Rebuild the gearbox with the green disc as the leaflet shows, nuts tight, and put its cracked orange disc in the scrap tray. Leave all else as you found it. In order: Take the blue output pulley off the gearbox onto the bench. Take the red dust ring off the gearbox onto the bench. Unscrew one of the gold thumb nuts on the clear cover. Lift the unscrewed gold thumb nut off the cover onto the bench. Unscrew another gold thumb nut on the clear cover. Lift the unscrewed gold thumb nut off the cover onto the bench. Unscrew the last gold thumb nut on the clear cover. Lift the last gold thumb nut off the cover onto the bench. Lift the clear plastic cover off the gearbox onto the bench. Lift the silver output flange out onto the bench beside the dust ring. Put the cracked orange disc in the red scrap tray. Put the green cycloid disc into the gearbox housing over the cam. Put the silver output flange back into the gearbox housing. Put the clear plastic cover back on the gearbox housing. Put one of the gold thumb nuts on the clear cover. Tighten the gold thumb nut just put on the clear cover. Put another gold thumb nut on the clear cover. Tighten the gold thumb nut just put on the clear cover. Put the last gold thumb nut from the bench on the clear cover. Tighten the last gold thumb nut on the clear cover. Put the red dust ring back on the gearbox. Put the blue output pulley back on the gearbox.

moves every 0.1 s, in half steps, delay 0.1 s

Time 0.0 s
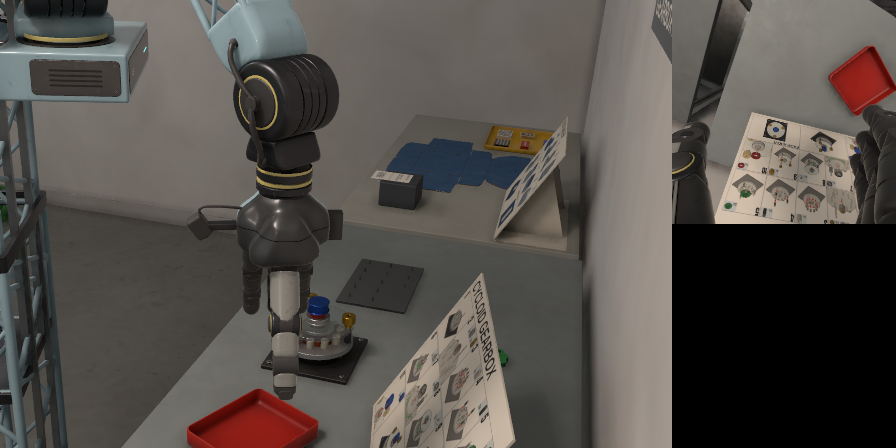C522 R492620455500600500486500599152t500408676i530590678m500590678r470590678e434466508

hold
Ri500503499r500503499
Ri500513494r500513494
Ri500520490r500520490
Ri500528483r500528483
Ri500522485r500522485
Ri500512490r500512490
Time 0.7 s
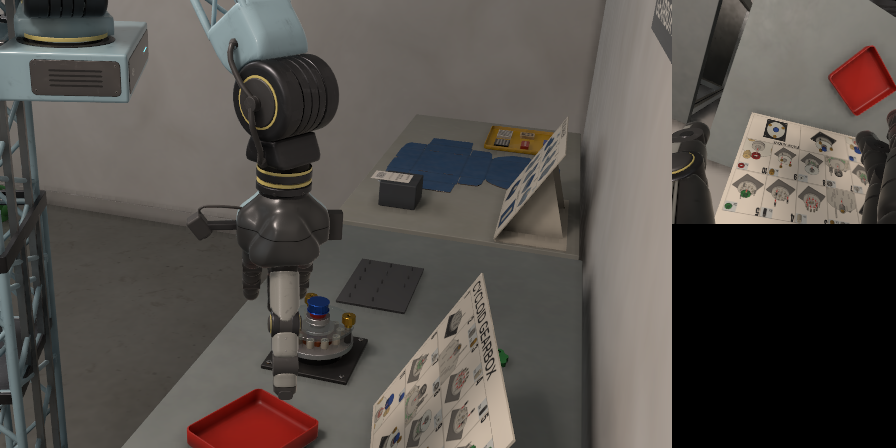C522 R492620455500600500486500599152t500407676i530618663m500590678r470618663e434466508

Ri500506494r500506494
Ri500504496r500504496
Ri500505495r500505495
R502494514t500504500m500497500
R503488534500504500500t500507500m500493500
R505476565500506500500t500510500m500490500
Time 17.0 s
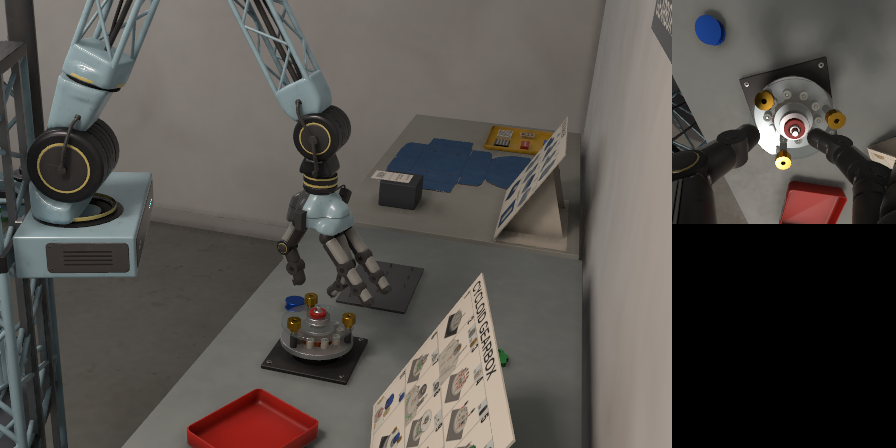C522 R501665579500600500577500436050t500462676i530625657m500535678r470625657e438502599

R502548491
R500542500
R501528502
R500512500
hold
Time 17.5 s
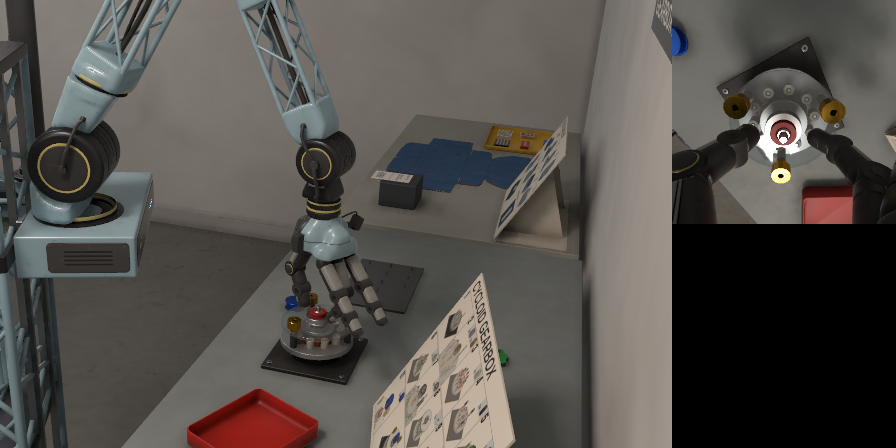C522 R502675577500600500571500429050t500462676i530625657m500535678r470625657e446506598

hold
hold
Rt500503500m500497500
Rt500505500m500495500
hold
Rt500505500m500495500
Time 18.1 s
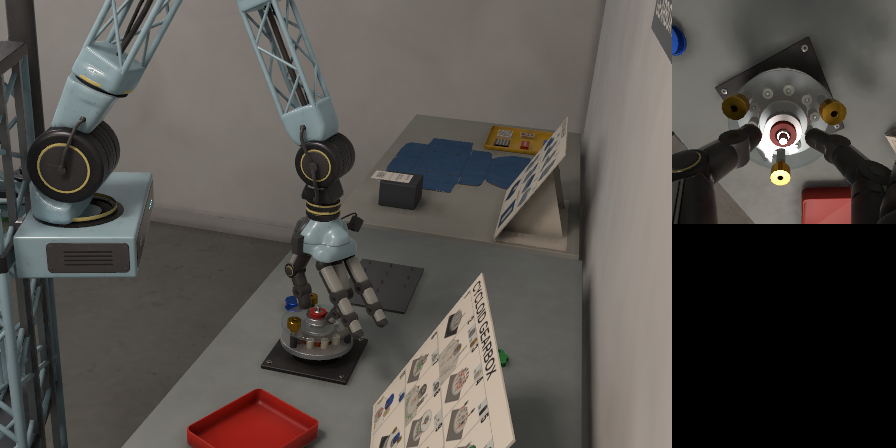C522 R502675577500600500571500430043t500465676i530625657m500532678r470625657e446506598

Rt500505500m500496500
Rm500496500
Rt500504500m500496500
Rt500504500m500496500
Rt500504500m500496500
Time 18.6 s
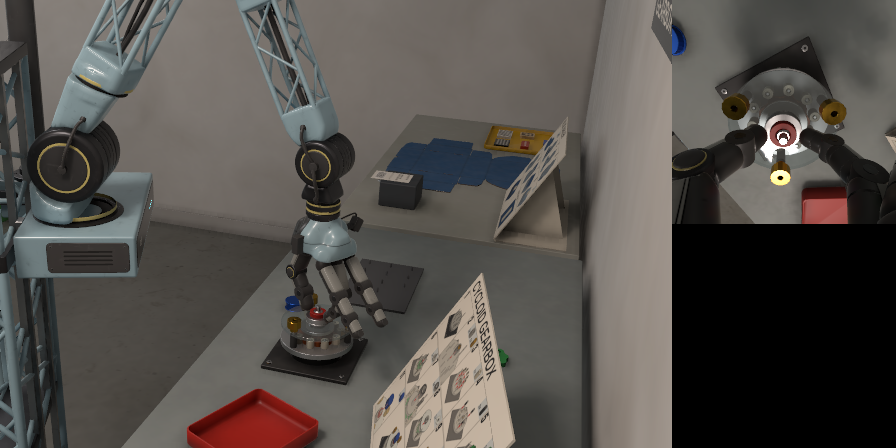C522 R502675577500600500571500430029t500472676i530625657m500525678r470625657e446506598

Rt500504500m500496500
Rt500504500m500501500
Rt500504500m500501500
Rt500501500m500499500
Rt500503499i500499501m500493498r500499501
Rt500507497i500495504m500487496r500495504
Rt500509497i500491508m500484495r500491508
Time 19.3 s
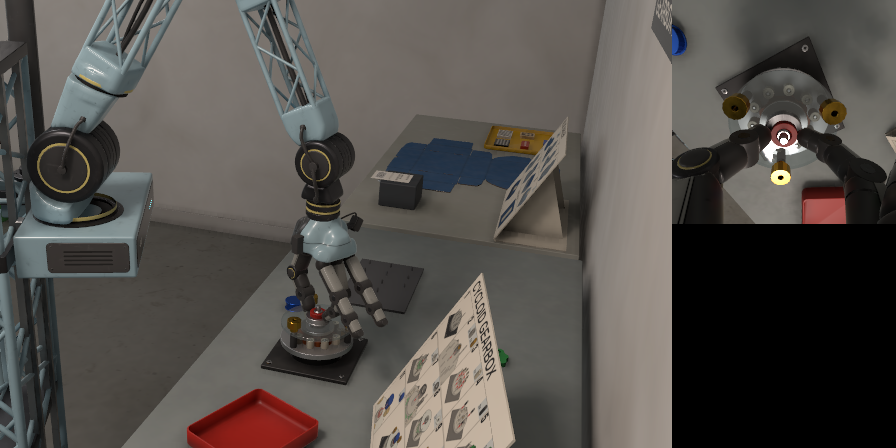C522 R502675577500600500571500430025t500475676i530623659m500523677r470623659e446506598

Rm500487496
Ri500492506m500486496r500492506
Ri500492506r500492506
Ri500492506r500492506
Rt500509497i500492505r500492505
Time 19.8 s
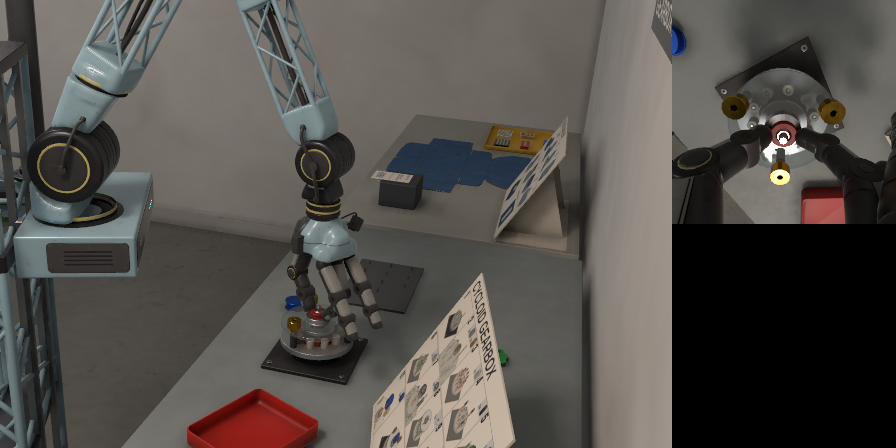C522 R502675577500600500571500430023t500475675i530610669m500522677r470610669e446506598

Ri500496502r500496502
R500500500
R500498500i500496502r500496502
R500496500i500494503r500494503
R500492500
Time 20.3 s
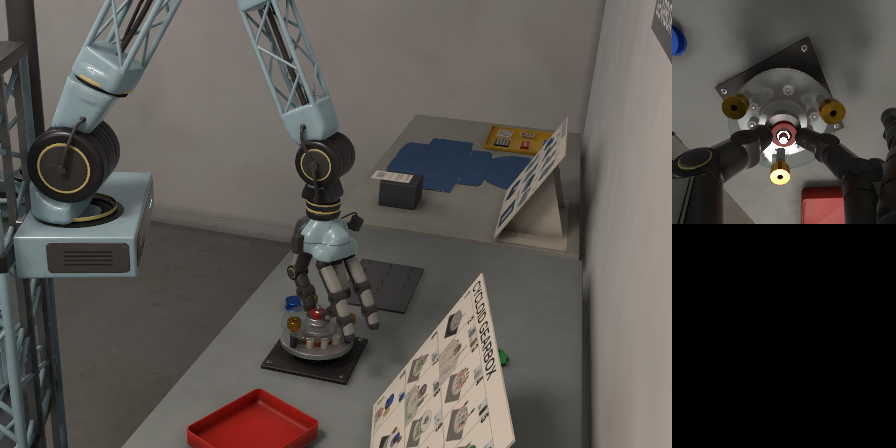C522 R502674577500600500571500430023t500476675i530602673m500522678r470602673e445506598

R500482500i500495503r500495503
R499472502i500495502r500495502
R497458505500504500500
R495452512500512500500
R491458536500532500500i500498501r500498501
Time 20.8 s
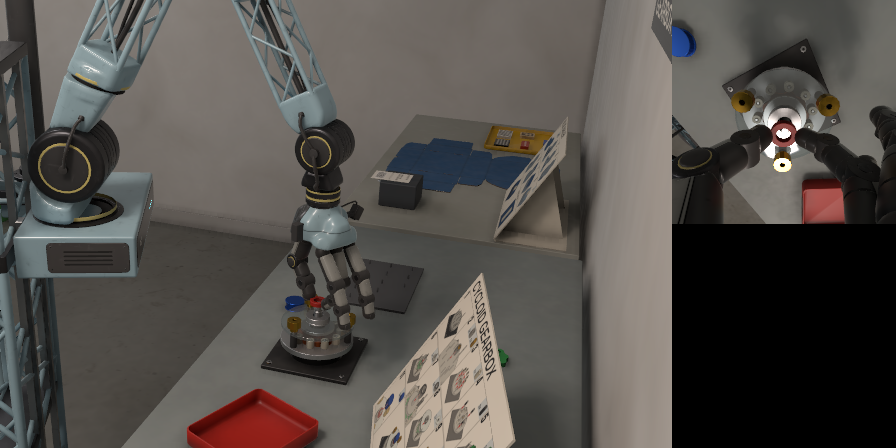C522 R501666578500600500569500427023t500476675i530596676m500522678r470596676e438502600

R483474561500552500500
R478494579501566502500
R475508584501572502500
R477516583500574500500
R476516585500574500500
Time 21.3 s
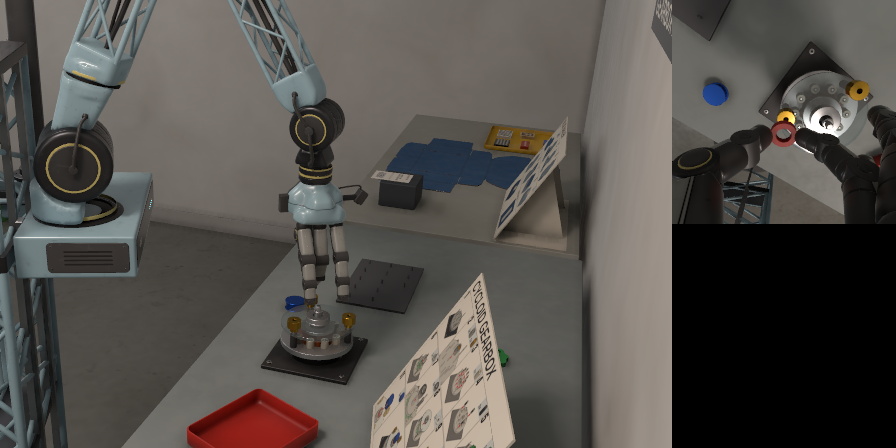C522 R496665596500600500520500402023t500476675i530595677m500522678r470595676e432500610

R476516585500574500500
R476520585502574499500
R476526585502576499500
R478542577502568499500
R482560561500554500500
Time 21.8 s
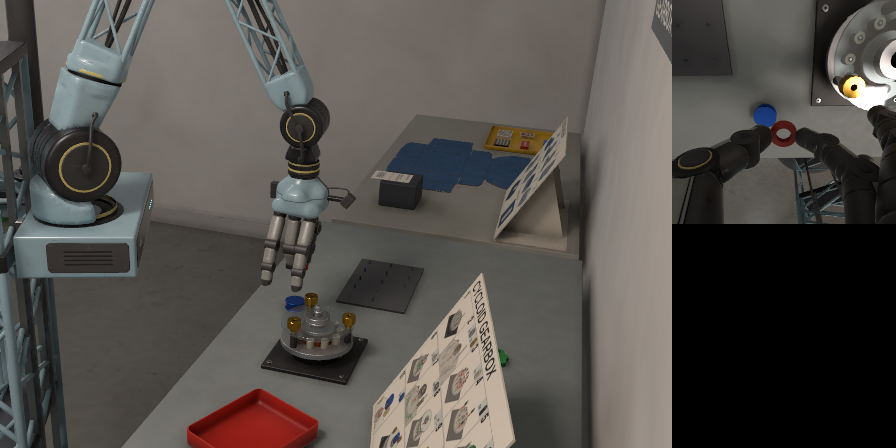C522 R490673619500600500453500412023t500476675i530594677m500522678r470594677e431502624

R490566538500534500500
R497556518500518500500
R497532505
R498512501
hold
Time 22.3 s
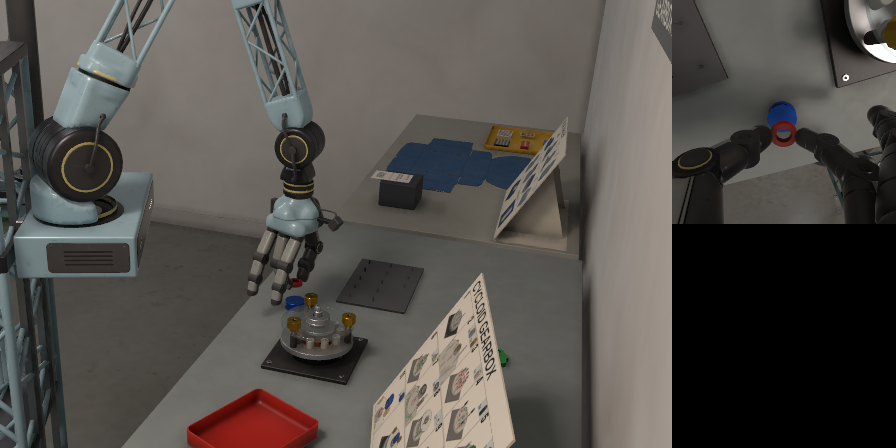C522 R489682623500600499443499418023t500476675i530594677m500522678r470594677e441508631

hold
hold
R502512499
R502526501
R502536501
R502534501
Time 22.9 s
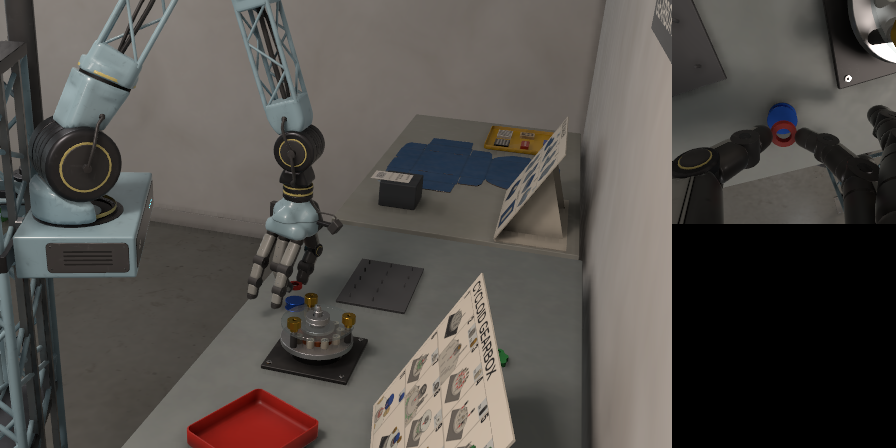C522 R489686623500600499443499418023t500476675i530594677m500522678r470594677e445510631

R500530500502500499500
R502522499
R500512500
hold
hold
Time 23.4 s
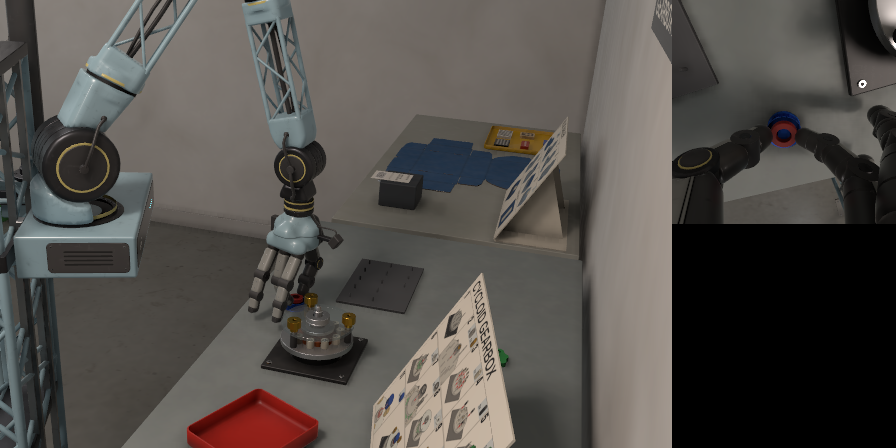C522 R489691623500600500443500418023t500476675i530594677m500522678r470594677e451513630

R500502500
hold
Rt500504499m500493498
Rt500501500m500499500
Rt500499500m500501500
hold
Rt500499500m500501500
Rt500499500m500501500
Rt500495500i500502499m500505500r500502499
Rt500492500i500516492m500508500r500516492
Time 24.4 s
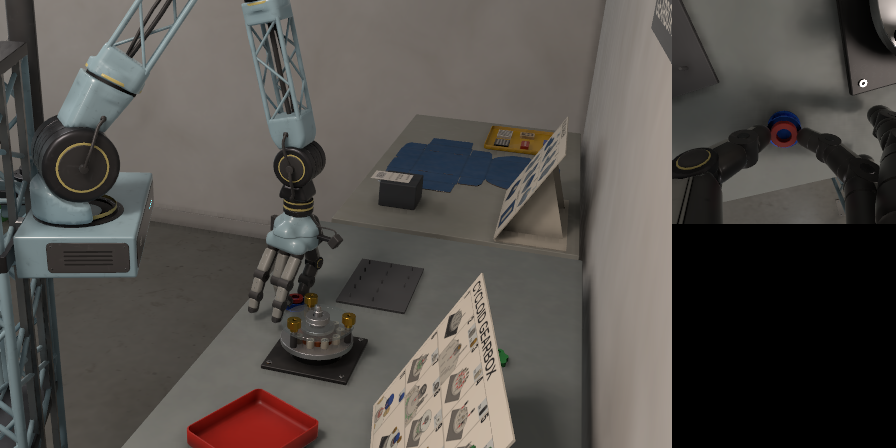C522 R489692623500600500443500418028t500473676i530594677m500524678r470595677e451513630

Ri500522487r500522487
Rt500497500i500522486m500503500r500522486
Ri500515489r500515489
Ri500509492r500509492
Ri500505495r500505495
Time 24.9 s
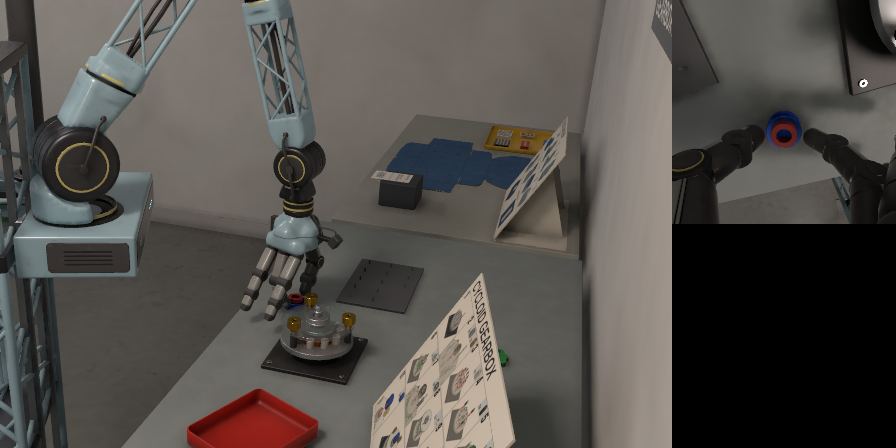C522 R489692623500600500443500418041t500467676i530621661m500531678r470621661e451513630

Ri500504497r500504497
R500490500i500503497r500503497
R500474500i500505496r500505496
R503450495500504500500
R506430486500512500500
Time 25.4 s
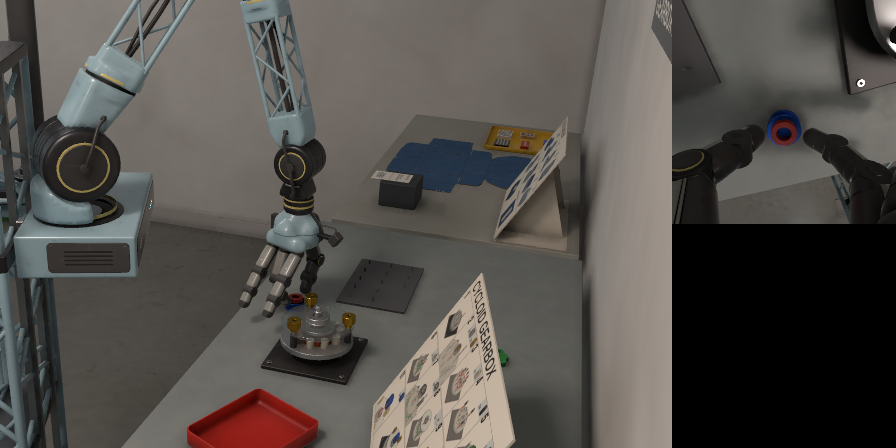C522 R489688623500600500443500418040t500467676i530624658m500531678r470624658e446510630

R519422464500532500500
R532428437500558500500
R547444414499580502500
R554460402499590502500
R557468397499594502500
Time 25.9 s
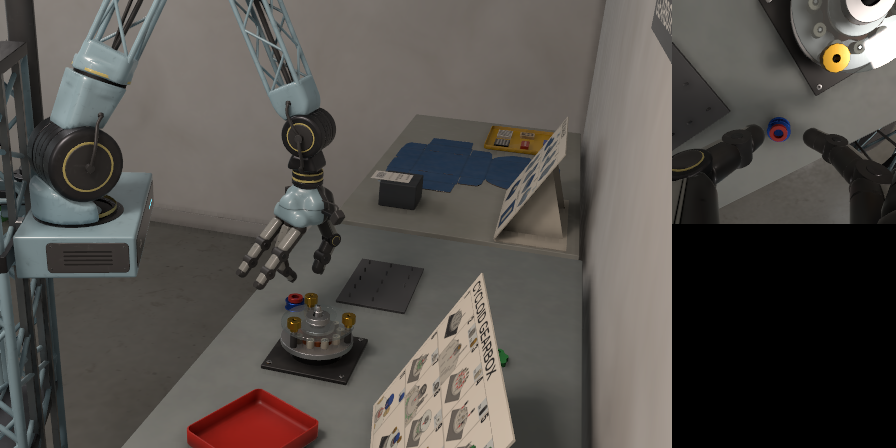C522 R496671610500600500413500451040t500467676i530625657m500531678r470625657e436505629

R556472395498596501500
R556472395498596501500
R555474398498594501500e548526508
R551486405498586499500e555532505
R544506417499574498500e564540507
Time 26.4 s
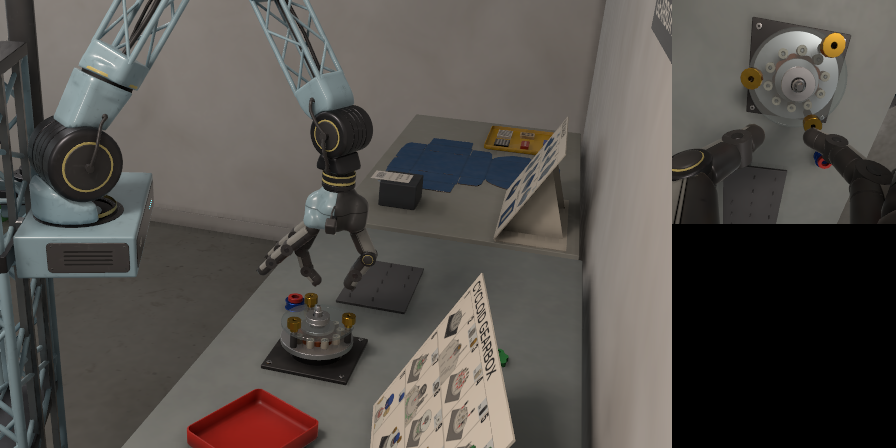C522 R510664584499600500405499531040t500467676i530625657m500531678r470625657e448511630

R530530442499554498500e568546514
R517548470500528500500e562548520
R506550490e547540520
R499542498
R498528501
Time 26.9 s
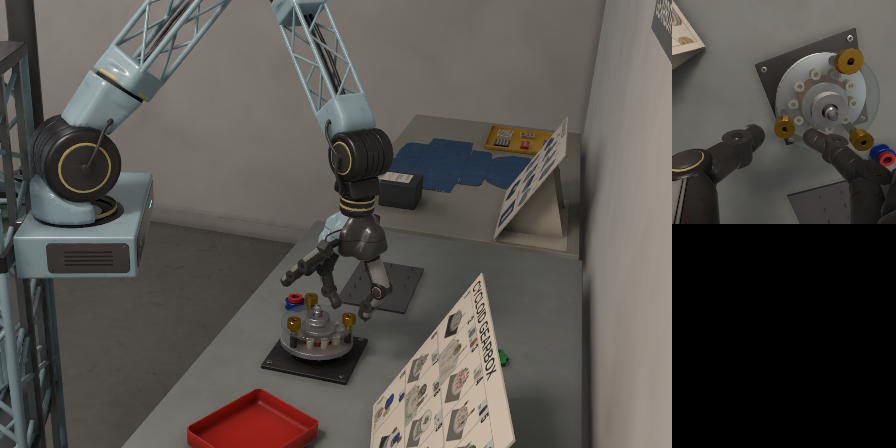C522 R516673574500600500420499560040t500467676i530625657m500531678r470625657e462522634

hold
hold
hold
hold
Rt500510501i500501499m500494501r500501499
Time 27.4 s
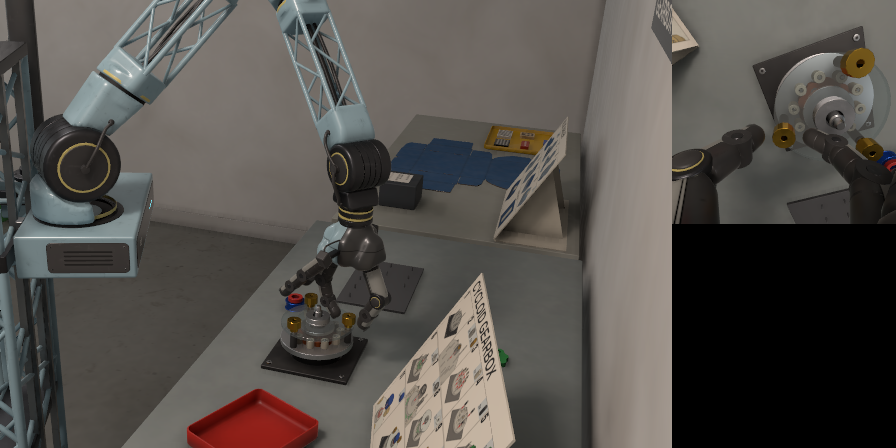C522 R516675574500600500420500560040t500467676i530625657m500531678r470625657e463523634

R500500500m500495501
Rt500511500m500495501
Ri500501499m500494501r500501499
Rm500493500
Rt500505499m500493500
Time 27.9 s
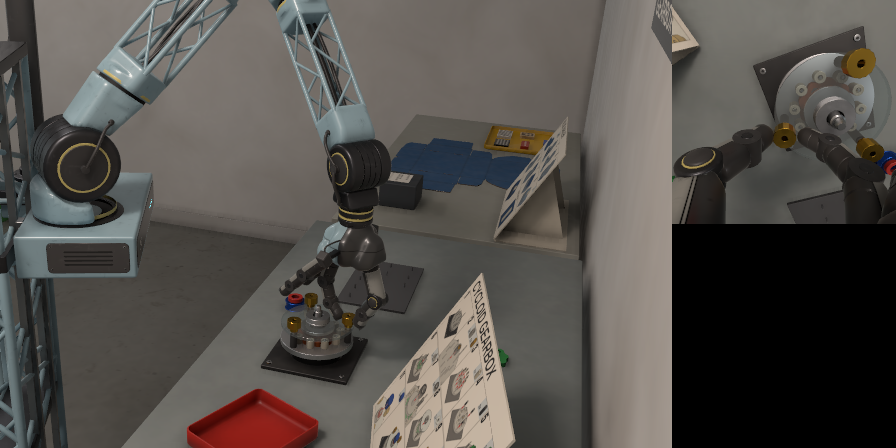C522 R516675574500600500420500559021t500477676i530626655m500522680r470626655e463523634

Rt500507499m500492499
Rt500509498m500491498
Rt500510497
Rt500511496
Rt500511495
Rt500512495
hold
R498500501500478500500
R498500501500438500500
R498500501500406500500
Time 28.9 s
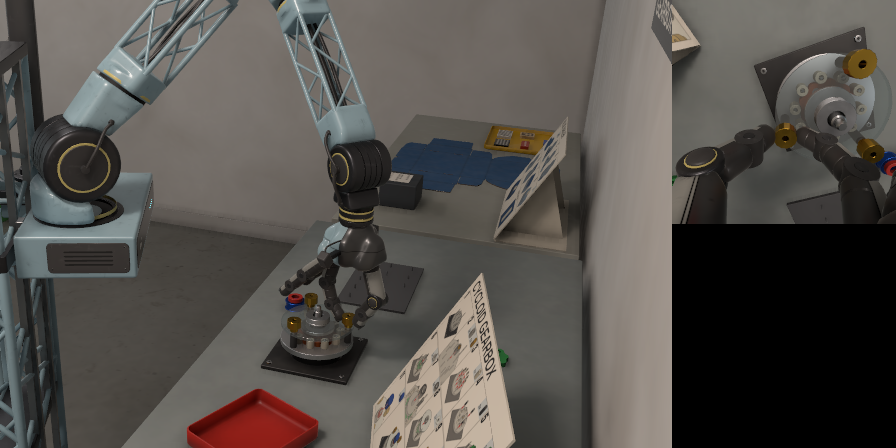C522 R516675574500600500414500551020t500479676i530626655m500522680r470626655e462521631

R498500501499394498500
R498498501499392498500
R498498501500390500500
R498500499500390500500
R498500499500392500500
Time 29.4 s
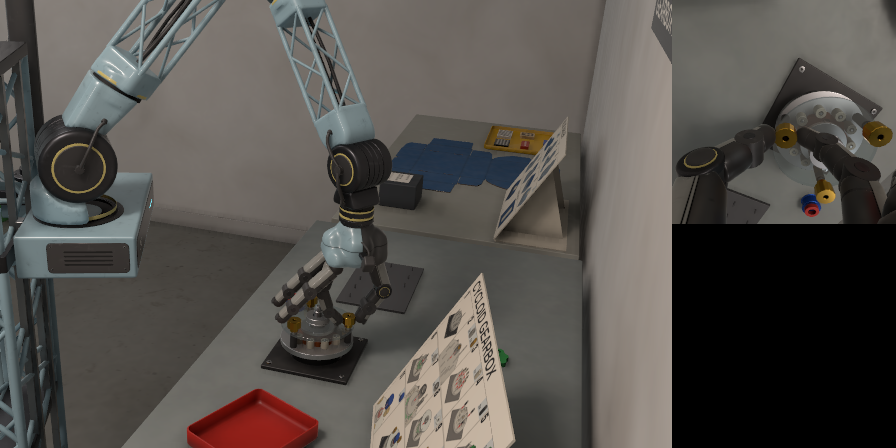C522 R516675574499600500407499462020t500479676i530626655m500522680r470626655e459516618

R498498499499392498500
R498498499500392500500
R499498496502392499500
R499500496502392499500
R499498496502392499500
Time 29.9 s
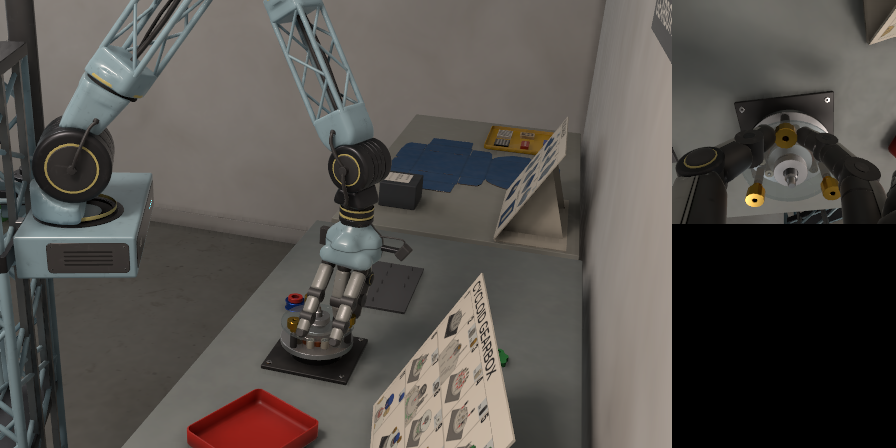C522 R516675574499600500476500403020t500479676i530626655m500522680r470626655e456512606

R499498496499392498500
R501500496500394500500
R501498496500394500500
R501498496502392499500
R501498496502392499500
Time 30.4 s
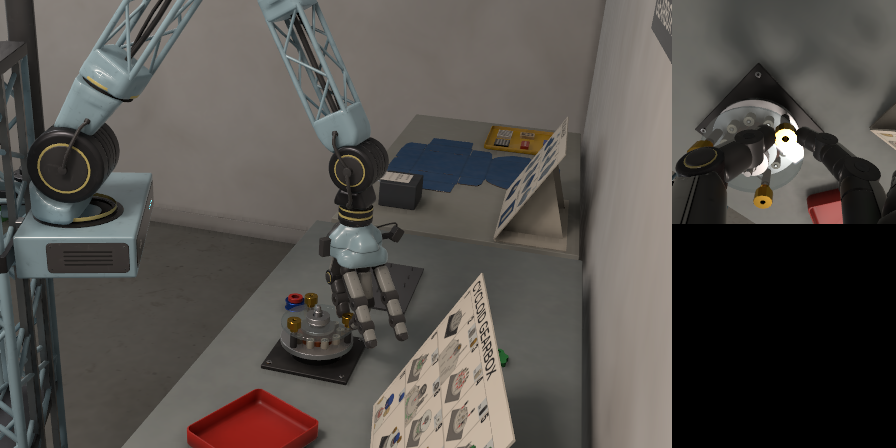C522 R515675574500600499564500423020t500479676i530626655m500522680r470626655e454511596

R503500495502392499500
R503500495500392500500
R503498495500392500500
R503498497500392500500
R503500497502392499500
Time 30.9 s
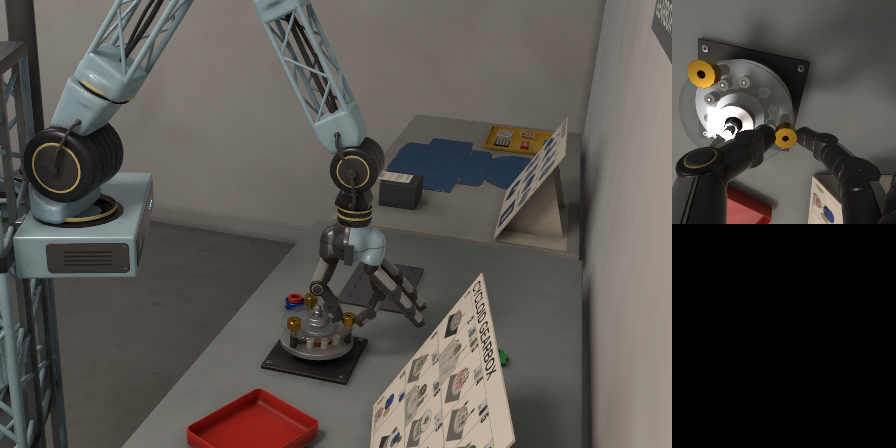C522 R515675574500600499599500516020t500479676i530626655m500522680r470626655e451510585

R503500497502392499500
R503500497500392500500
R504500499500392500500
R504498499500392500500
R504498499500392500500
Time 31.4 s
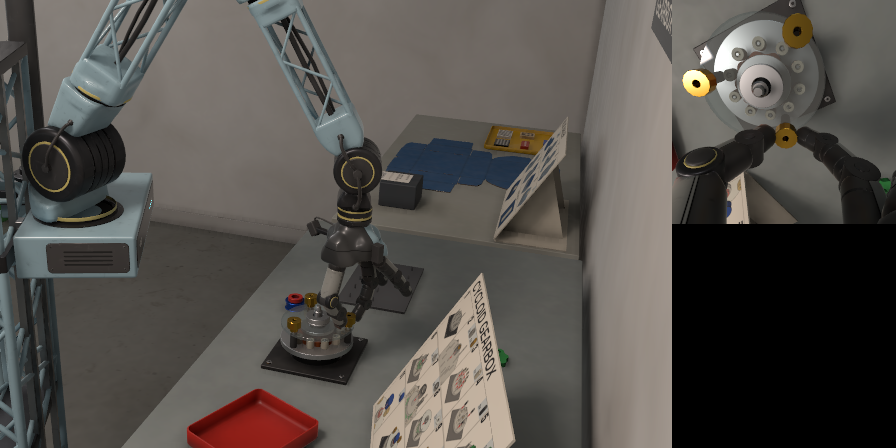C522 R515675573500600500545500589020t500480676i530626655m500523680r470626655e449511574

R502500499500392500500
R502500501500392500500e491510446
R502500501500394500500
R502500499500394500500
R500500500500392500500
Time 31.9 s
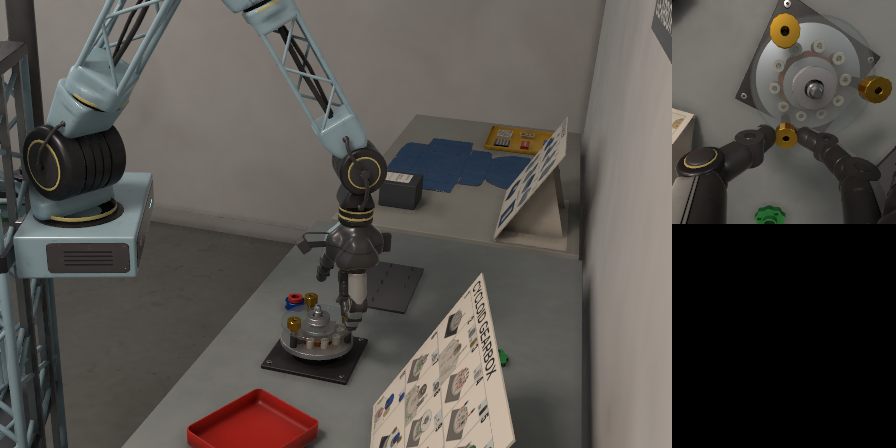C522 R516675573500600500463500593020t500480676i530626655m500523680r470626655e447514561

R500500500500392500500
R500500500500394500500
R498500501500394500500
R498500501500394500500
R498500499500394500500
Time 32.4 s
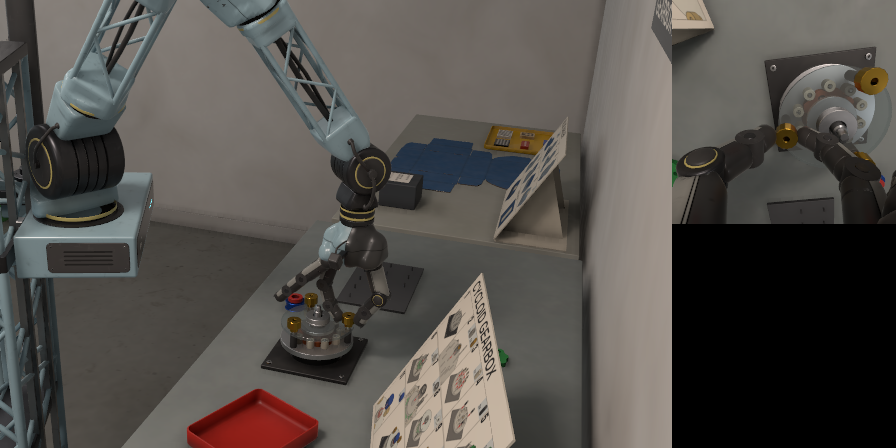C522 R516675574500600500403500524020t500480676i530626655m500523680r470626655e445519548

R498500499500416500500
R498500499500456500500
hold
hold
hold
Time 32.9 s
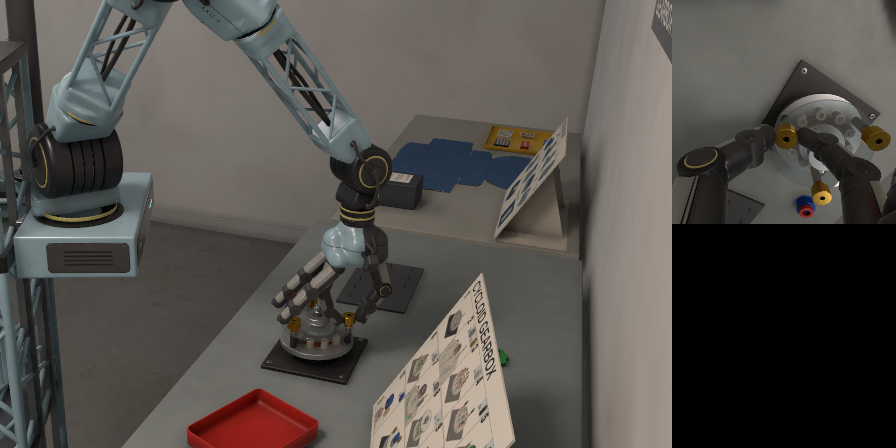C522 R516675574500600500403500476020t500480676i530626655m500523680r470626655e444521542

Rt500499500m500495499e493502491
R497498497500508500500t500501500m500500501
R497496497500544500500t500499500m500501500e496492509
R498496499500582500500
R498498501500604500500t500500499m500502499
